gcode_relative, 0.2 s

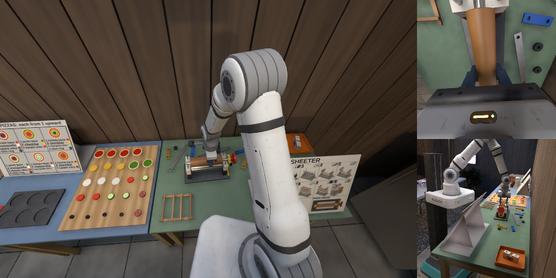R 439 247 112, 0 0 -100, 95 31 0, 43. Base. Camera 0 166 810, 64 13 -76, 20 -98 0

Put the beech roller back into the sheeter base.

G91 G1 X0.1 Y0.2 Z-4.2 A0.0 B0.0 C0.0 S33.4
